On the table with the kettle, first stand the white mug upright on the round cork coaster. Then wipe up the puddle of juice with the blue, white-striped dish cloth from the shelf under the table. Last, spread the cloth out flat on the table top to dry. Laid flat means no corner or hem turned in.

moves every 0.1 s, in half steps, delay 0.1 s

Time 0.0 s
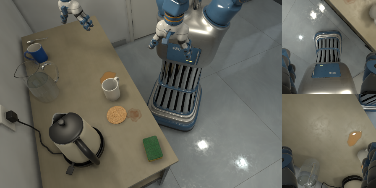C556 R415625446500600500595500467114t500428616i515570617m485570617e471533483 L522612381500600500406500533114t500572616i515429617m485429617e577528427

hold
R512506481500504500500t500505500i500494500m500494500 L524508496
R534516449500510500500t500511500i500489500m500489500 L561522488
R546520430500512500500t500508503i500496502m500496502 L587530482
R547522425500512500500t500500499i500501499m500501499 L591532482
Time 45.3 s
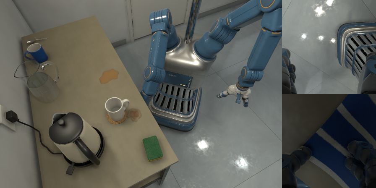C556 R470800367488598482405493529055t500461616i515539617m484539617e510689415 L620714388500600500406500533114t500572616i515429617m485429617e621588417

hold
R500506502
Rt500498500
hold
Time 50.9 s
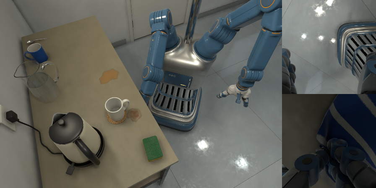C556 R469800366491598482404496529000t500494617i517507619m484508619e508689415 L620714388500600500406500533114t500572616i515429617m485429617e621588417

R548492518501516514500t500515490i498491496m501490495
R552484519501516516500
R546478522501518512500t500513491
R542478524500522500500t500511493i497493497m503493496
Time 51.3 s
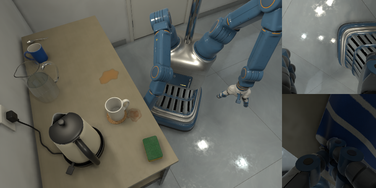C556 R478798370480597484409487539000t500495616i518506619m482507619e520684412 L620714388500600500406500533114t500572616i515429617m485429617e621588417

R538478525501524488500t500510494i497495498m503494497
R539476527501524484500t500508495i497496498
R541474528501524484500i497496498m503496498
R541474528501526484500t500506496i497497498e503452492
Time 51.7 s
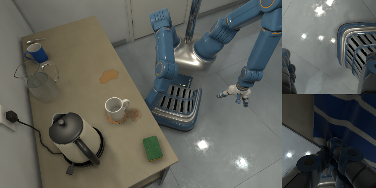C556 R487792376485598487417494555000t500495616i519507619m482508619e526674409 L620714388500600500406500533114t500572616i515429617m485429617e621588417

R537476527501524486500t500508495i497496498m503495498e501458494
R524484518499514492500i497495497m503494497e500474496
Rt500508495i497496498m503495498
Rt500506496i497498499m503496498
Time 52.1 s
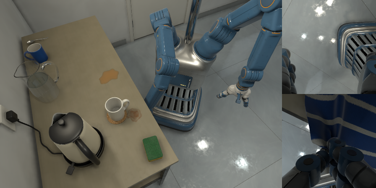C556 R494788380491599489425501566000t500495616i519506619m482508619e526665408 L620714388500600500406500533114t500572616i515429617m485429617e621588418

hold
hold
hold
hold
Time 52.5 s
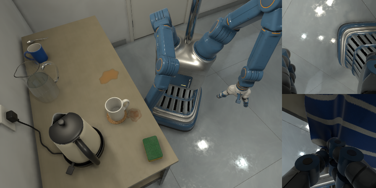C556 R494788380491599489425501566000t500494616i519506619m482507619e526665408 L620714388500600500406500533114t500572616i515429617m485429617e621588418

hold
R518474520504470500500t500507496i497497499
R534448541508440499500m503496498
R541438549510432499500t500508495i496496498m503495498e508426499
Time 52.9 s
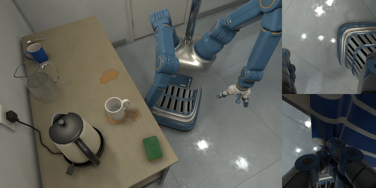C556 R496784383493599490415500553000t500495616i519506619m482507619e525662407 L620714388500600500406500533114t500572616i515429617m485429617e621588418

R541440549510430501500t500509494i496495497m503494497e535432505
R536440547510430501500t500510493i496493496m503493496
R532440547510430499500t500511493i496492496m503491496
R524442542510430499500t500512492i496491495m503490495
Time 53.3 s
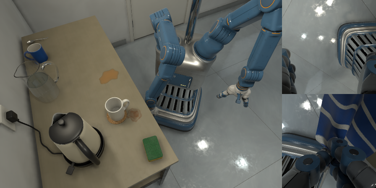C556 R505771394497600494400497502000t500496616i519507619m481508619e530646408 L620714388500600500406500533114t500572616i515429617m485429617e621588418

R518444539508430501500t500513491i496490494m503489494e533450515
R511446535504430500500e534452517
R505446530504432500500e522458516
R499448528504432500500e518456516
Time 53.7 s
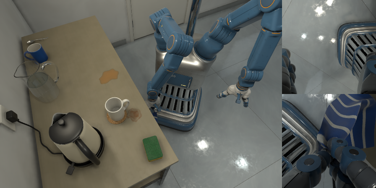C556 R508758402499600497413498451000t500497616i519507619m481507619e537634412 L620714388500600500406500533114t500572616i515429617m485429617e621588418

R496448526502430500500e516458519
R494446527502430500500e512456521
R492442527502430500500e508452523
R490442525502430500500e504452524
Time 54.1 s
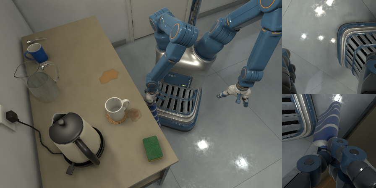C556 R507746408500600499451499413000t500497615i519507619m480507619e541624416 L620714388500600500406500533114t500572616i515429617m485429617e621588418

R492442525504430500500e503450528
R490440525502430500500e501446532
R488440523502432500500
R490438521502432500500
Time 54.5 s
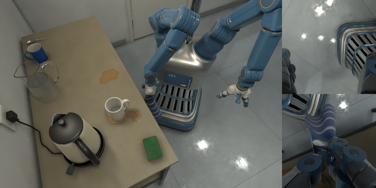C556 R505733413501600500503500400000t500497615i519507619m480507619e541612422 L620714388500600500406500533114t500572616i515429617m485429617e621588418

R490436521500430500500e494444543
R488434523500430500500e494444547
R488434521500432500500e495446553
R490436519500432500500e495450555
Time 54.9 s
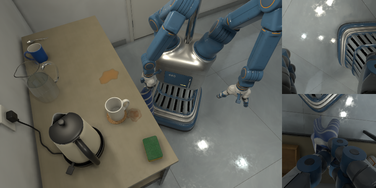C556 R502718418501600500554500416000t500497615i519507619m480507619e539599432 L620714388500600500406500533114t500572616i515429617m485429617e621588417

R490438519500430500500e495454555
R487440515500430500500e491456555
R485440513502432500500i496490495
R481434514502432502500
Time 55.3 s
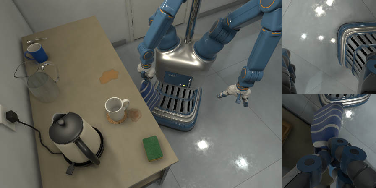C556 R499704422501600500590499456000t500497615i519507619m480507619e537588445 L620714388500600500406500533114t500572616i515429617m485429617e621588417

R479428512500432502500e490462569
R479428510500432500500e486468566
R478432506500432500500e480472562
R478436504500430500500e462474568
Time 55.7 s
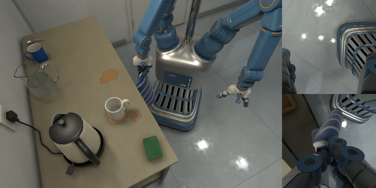C556 R495688424501600500600499508000t500497615i519506619m480507619e534580460 L620714388500600500406500533114t500572616i515429617m485429617e621588417

R478442504502436500500e442476572
R486464503502462500500e456488546
R496488500500488500500
R500500498t500509493i496492496m505492496
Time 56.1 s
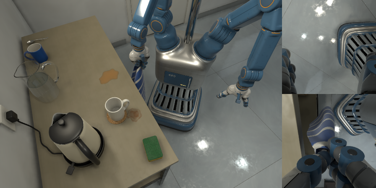C556 R491679425501600500590499544000t500497615i520506619m479506619e524575474 L620714388500600500406500533114t500572616i515429617m485429617e621588418

Rt500506496i496495498m505495498
Rt500505497i496496498m505497498
Rt500505497
hold
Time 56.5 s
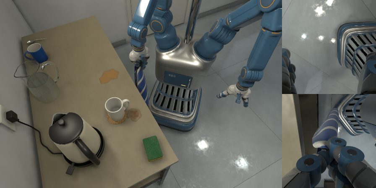C556 R491679425501600500590499544000t500497616i520506619m480506619e524575474 L620714388500600500406500533114t500572616i515429617m485429617e621588418

hold
hold
hold
hold
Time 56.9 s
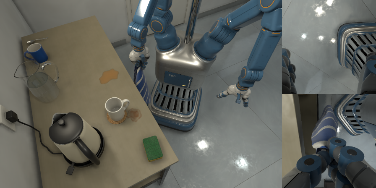C556 R491679425501600500590499544000t500497616i520506619m480506619e524575474 L620714388500600500406500533114t500572616i515429617m485429617e621588418

hold
hold
hold
hold
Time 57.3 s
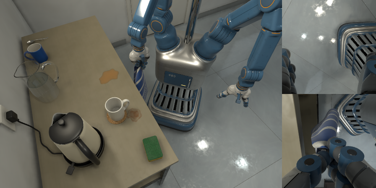C556 R491679425501600500590499544000t500497616i520506619m480506619e524575474 L620714388500600500406500533114t500572616i515429617m485429617e621588418

hold
hold
hold
hold
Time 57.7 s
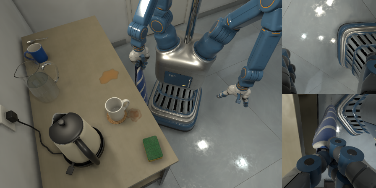C556 R491679425501600500590499544000t500497616i520506619m480506619e524575474 L620714388500600500406500533114t500572616i515429617m485429617e621588418

hold
hold
hold
hold
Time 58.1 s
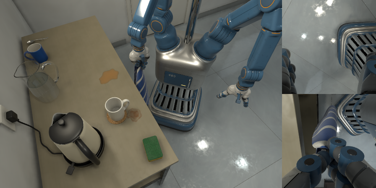C556 R491679425501600500590499544000t500497616i520506619m480506619e524575474 L620714388500600500406500533114t500572616i515429617m485429617e621588418

hold
hold
hold
hold
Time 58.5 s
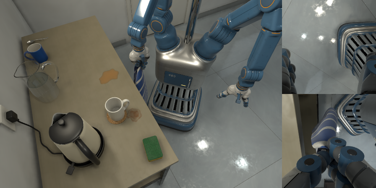C556 R491679425501600500590499544000t500497616i520506619m480506619e524575474 L620714388500600500406500533114t500572616i515429617m485429617e621588418

hold
hold
hold
hold
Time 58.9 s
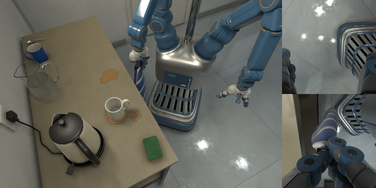C556 R491679425501600500590499544000t500497616i520506619m480506619e524575474 L620714388500600500406500533114t500572616i515429617m485429617e621588418

hold
hold
hold
hold
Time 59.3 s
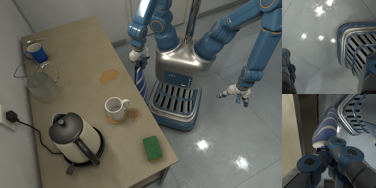C556 R491679425501600500590499544000t500497616i520506619m480506619e524575474 L620714388500600500406500533114t500572616i515429617m485429617e621588418

hold
hold
hold
hold
